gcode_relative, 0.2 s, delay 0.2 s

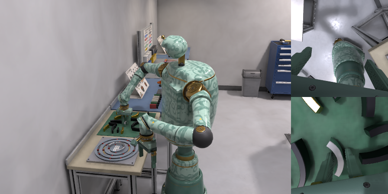R 305 -467 875, 1 0 -100, 85 -53 1, 25. L 337 297 1024, 0 0 -100, 27 -96 0, 110. Base. Camera 634 1437 1804, -24 -91 -35, -96 26 -3

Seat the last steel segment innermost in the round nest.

T1 G91 G1 X0.7 Y0.7 Z0.4 A0.0 B0.0 C0.0 S0.0
